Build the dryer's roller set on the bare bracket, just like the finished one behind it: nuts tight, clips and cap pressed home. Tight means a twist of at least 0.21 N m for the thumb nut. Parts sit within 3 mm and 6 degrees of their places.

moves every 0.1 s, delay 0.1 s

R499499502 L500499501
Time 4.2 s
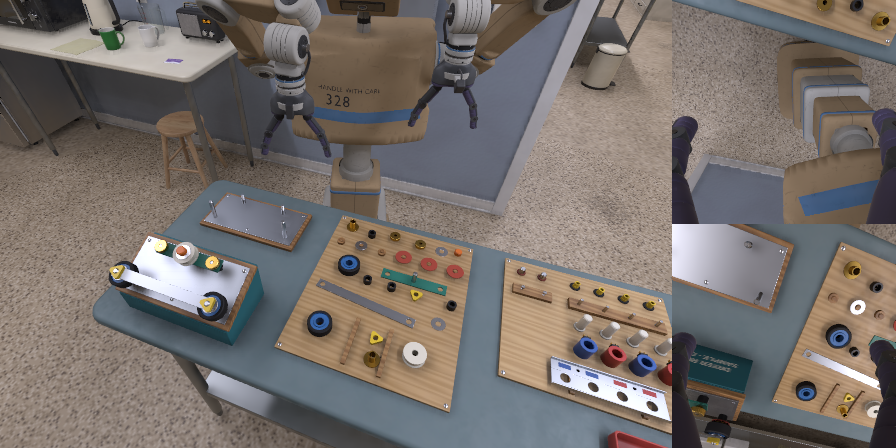C545 R479620427500600500600500493126t500426646i500574647e443550468 L567612447500600500400500507126t500575646i500426647e616545471

R496499502
R491499503e494496505 L499499502
R482499506e487492511
R472500508e479492514
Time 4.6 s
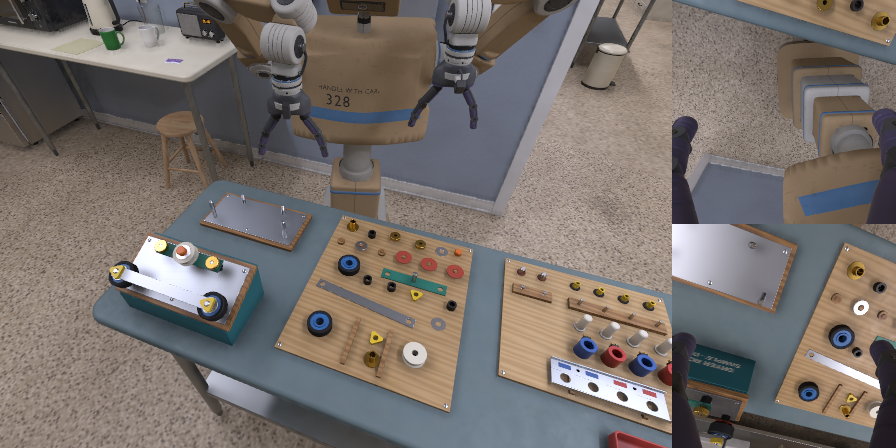C545 R475620428500600500600500493126t500426646i500574647e440548471 L567612447500600500400500507126t500575646i500426647e617545471

R467500509e477492517
R467499509
R467498509
R466498508
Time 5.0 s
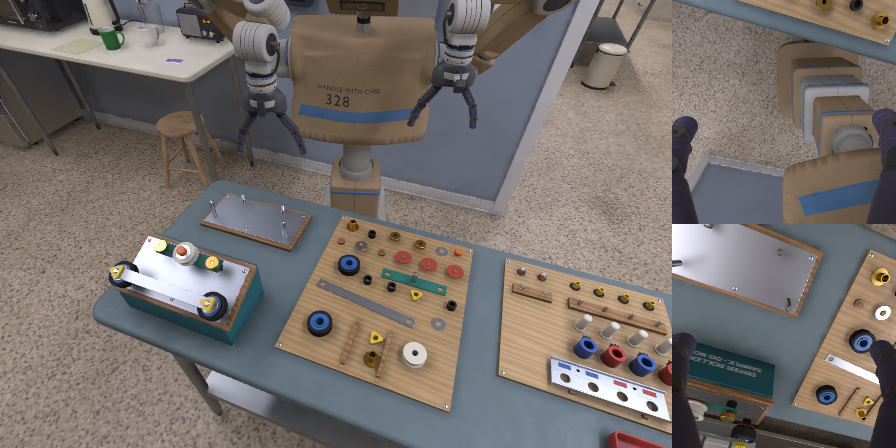C545 R459620432500600500600500493126t500426646i500574647e429546478 L567612447500600500400500507126t500575646i500426647e617545471

R466498508
R466498509
R472499508e486500512
R481499506
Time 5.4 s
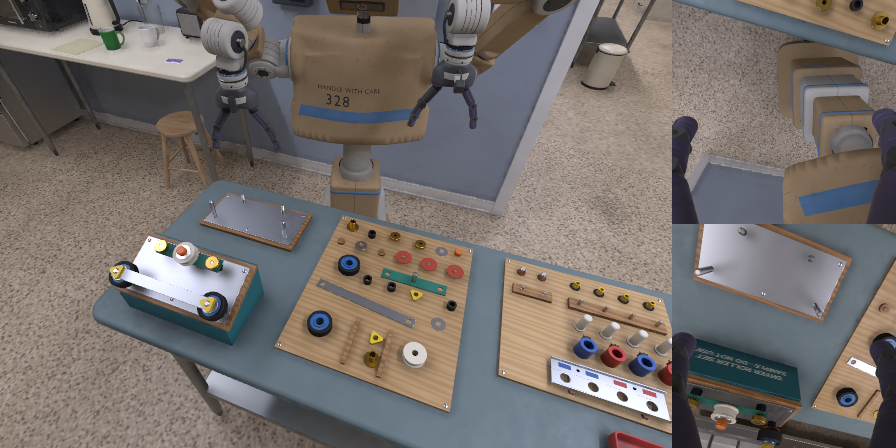C545 R447620435500600500600500493126t500426646i500574647e420546483 L567612447500600500400500507126t500575646i500426647e617545471

R489498504
hold
L501499501
hold
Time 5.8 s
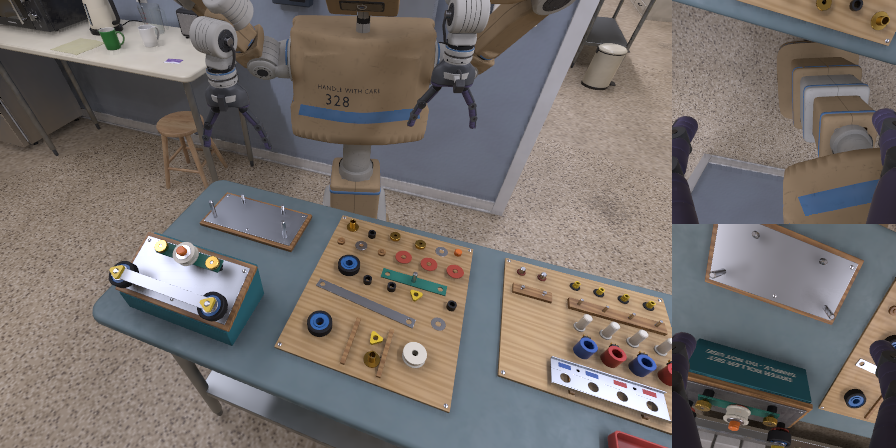C545 R444620435500600500600500493126t500426646i500574647e418546485 L567612447500600500400500507126t500575646i500426647e616545471

hold
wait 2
R501498503
hold
hold
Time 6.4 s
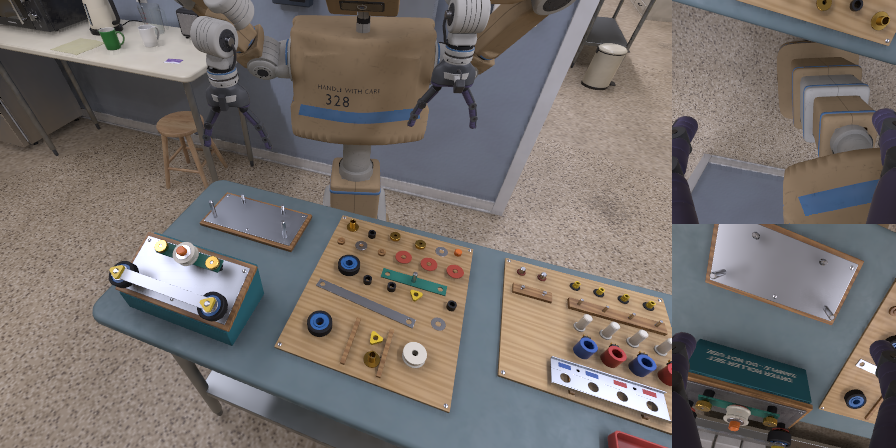C545 R444620436500600500600500493126t500426646i500574647e418546485 L567612447500600500400500507126t500575646i500426647e616545471

hold
R500498501
R499495502e496501495 L500495501e499496499
R499489502e493499492 L500488501e499489499
R500482502e495491492 L500482502e499483499
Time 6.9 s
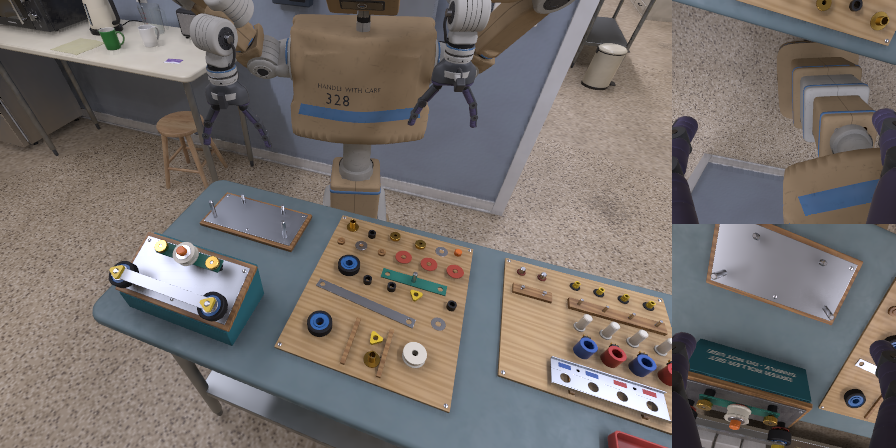C545 R443616436500600500600500493126t500426646i500574647e417546484 L567609446500600500400500507126t500575646i500426647e616543471

R501477502e500483496 L501477502e499479500
R501472501e504478499 L501472501e497477502
R500474501e504478499 L501474501e497478501
R500477501e503479499 L500478502e498479500
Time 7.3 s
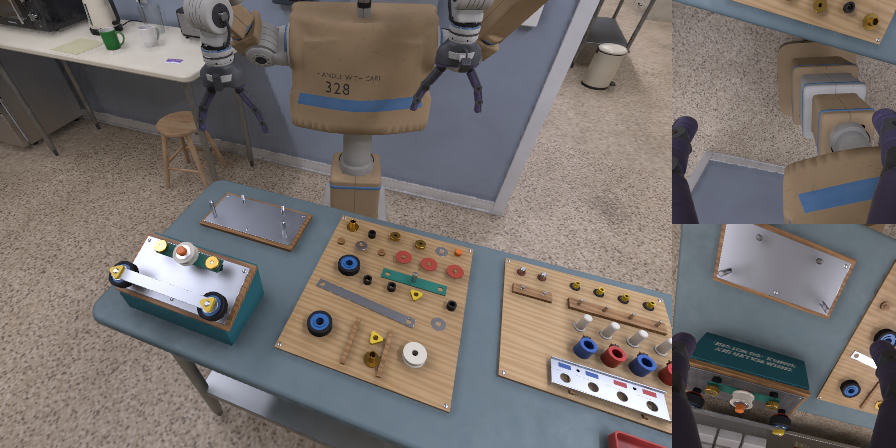C545 R443606436500600500600500493126t500426646i500574647e417537483 L567598447500600500400500507126t500575646i500426647e616533472

R501479501e502480499 L500479502e498480499
R501479501e501480499 L500479501e499480499
R501480502e500481498 L500480501e499481498
R501478502e501480499 L500479502e499480499
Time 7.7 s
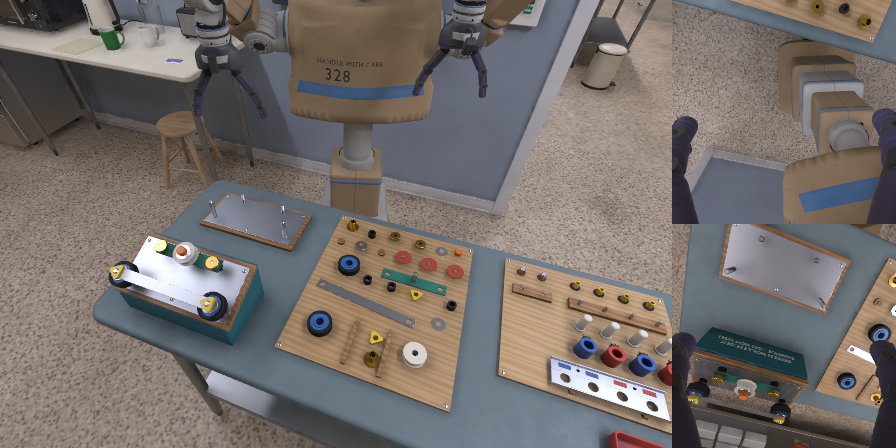C545 R444597436500600500600500493126t500426646i500574647e417528483 L567589446500600500400500507126t500575646i500426647e616524472

R500478501e502480499 L501479502e499480500
R500479501e501480498 L501479501e499480499
R501479502e501480498 L500479501e499480498
R501480501e500480498 L500480501e499480498
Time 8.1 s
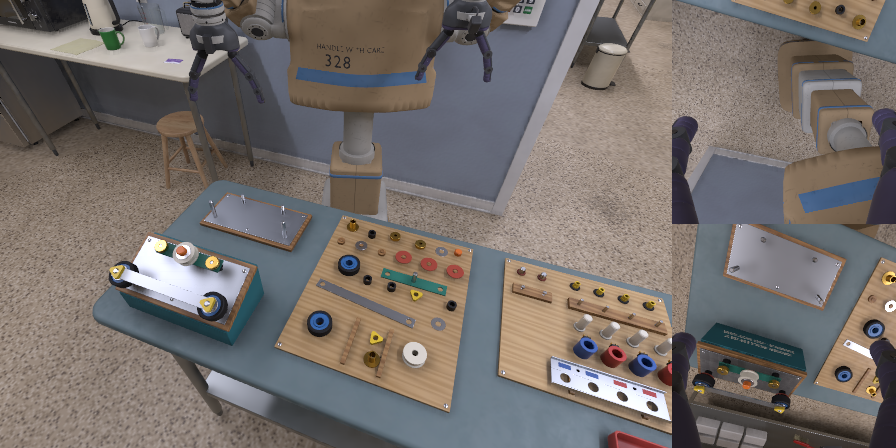C545 R444587436500600500600500493126t500426646i500574647e417519483 L567580446500600500400500507126t500575646i500426647e616515472

R500485501e498483497 L501485502e501483496
R500492501 L501492502
hold
hold
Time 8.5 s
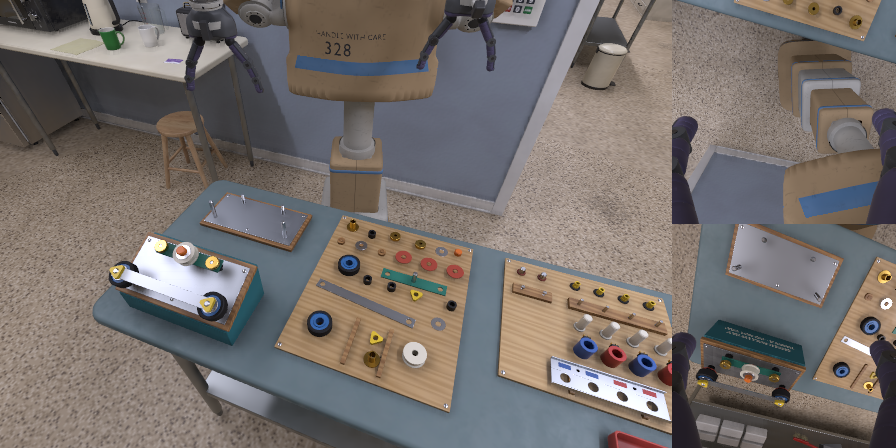C545 R443585436500600500600500493126t500426646i500574647e417514483 L567577447500600500400500507126t500575646i500426647e616510471

hold
hold
B500501500
B503506502
B508516506
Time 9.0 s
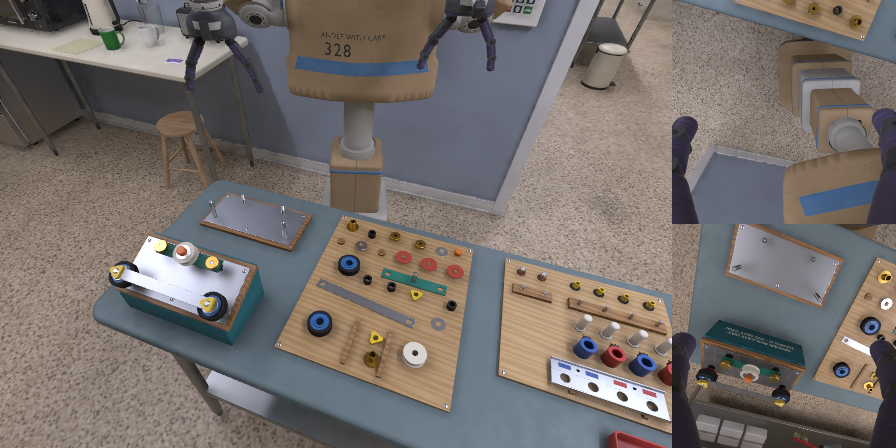C545 R444585436500600500600500493126t500426646i500574647e418514482 L567577447500600500400500506126t500575646i500426647e617510471

B514526510
R507498499 B518535514
B522544517
B525550518
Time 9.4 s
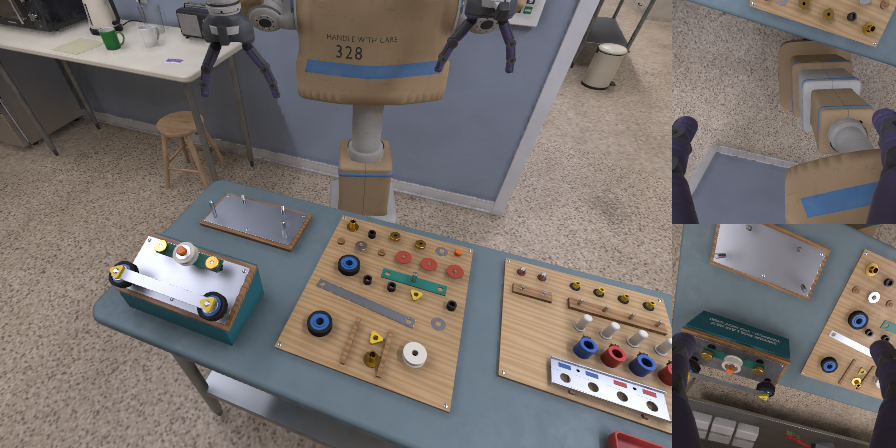C545 R459585425500600500600500497126t500426646i500574647e435514469 L583577440500600500400500503126t500575646i500426647e634510467

B527555520
B528557522
B529557522
B528556521
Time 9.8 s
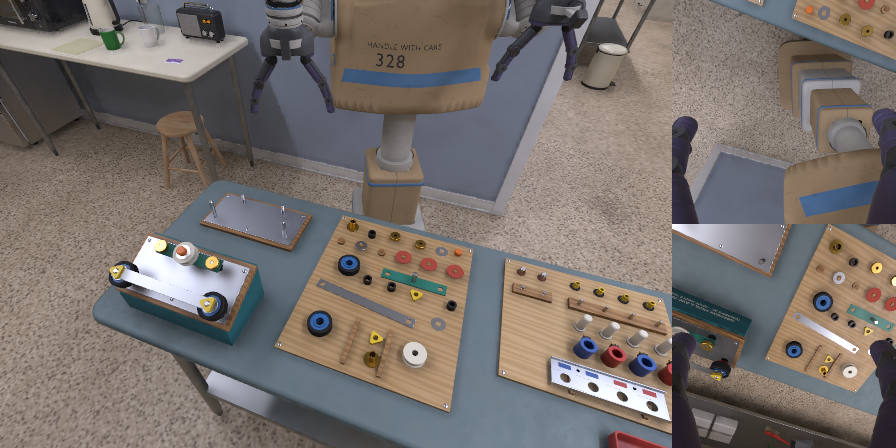C545 R493585407500600500600500504126t500426646i500574647e461514450 L615577430500600500400500496126t500575646i500426647e661510460

B526552520
B523546517
B519538514
B514529511
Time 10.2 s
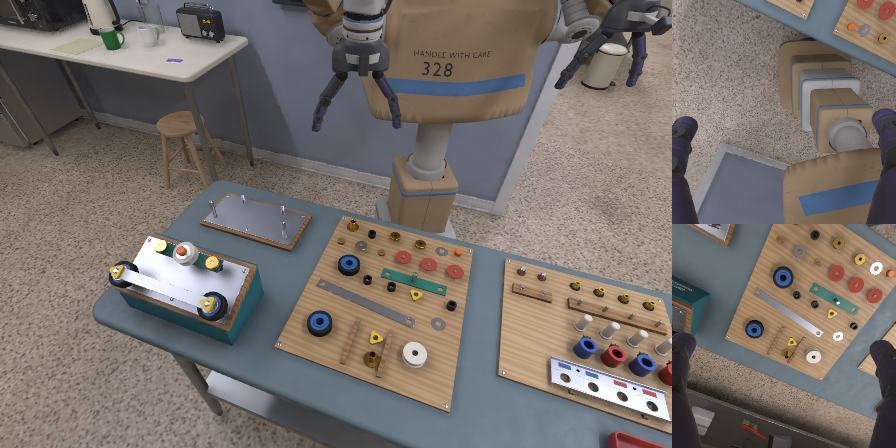C545 R520585394499600500600501509126t500426646i500574647e485514436 L641577424499600500400499490126t500575646i500426647e684510457

B510520508
B505509504
hold
hold
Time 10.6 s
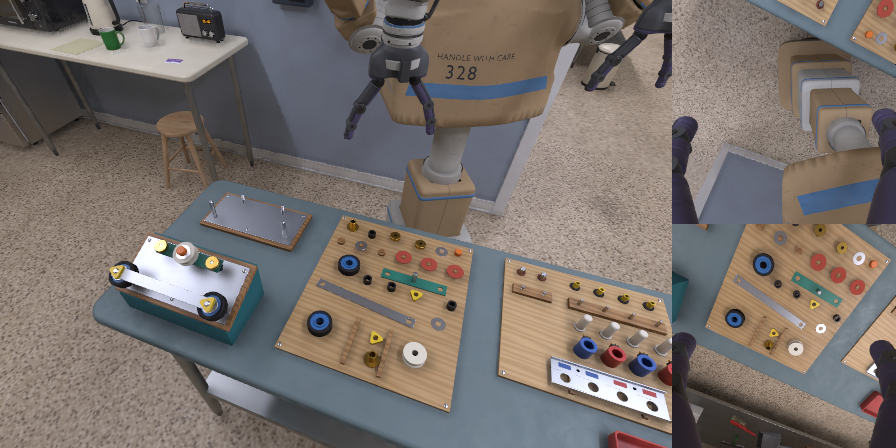C545 R526585391500600500599500510126t500426646i500574647e491514433 L646577423500600500401500489126t500575646i500426647e690510456

hold
hold
R502503500t500503500i500497500
R501509501t500512500i500488500e499502498
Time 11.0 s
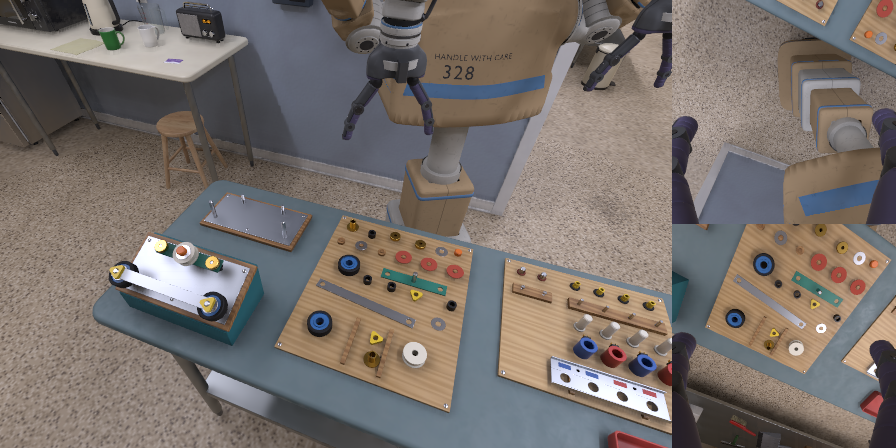C545 R526585390500600500599500510126t500426646i500573647e491515432 L646577423500600500401500489126t500575646i500426647e690510456

R499516501e498502499
R498522501t500510499i500489499
R498529500t500507500i500490500e494511491
R499536500t500506500i500489500
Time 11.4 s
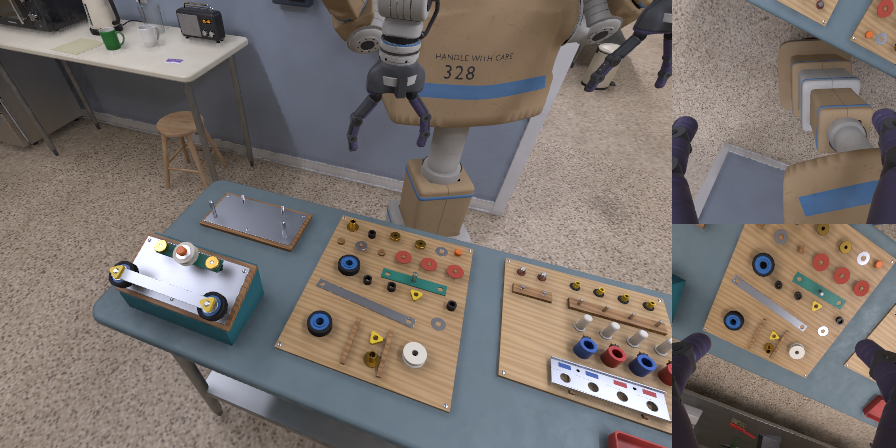C545 R525596390500600500599500510101t500440646i500558647e489517430 L646577423500600500401500489126t500575646i500426647e690510456

R500539500t500505500i500488500
R500540499t500506500i500489500
R499541499t500507500i500489500
R498540500t500508500i500488500
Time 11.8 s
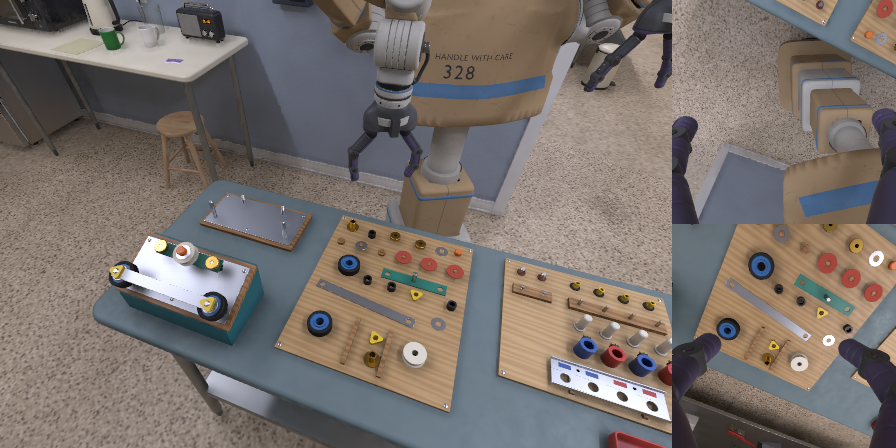C545 R525614389500600500599500510081t500448646i500545647e486527423 L646577423500600500401500489126t500575646i500426647e690510456

R498540499t500508500i500488500
R498540498t500508500i500488500e497529484
R499542499t500508500i500495500
R498543499t500508500i500495500e497538485
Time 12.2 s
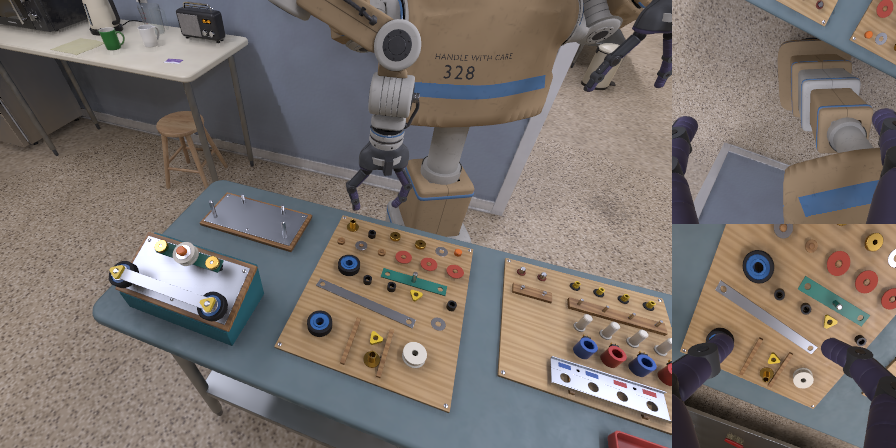C545 R524634388500600501599500510058t500458646i500532647e485539416 L646577423500600500401500489126t500575646i500426647e690510456

R498541498t500511500i500496500
R498540497t500508500i500499500
R499541497t500507499i500487497
R499540499t500504500i500498500e502533492
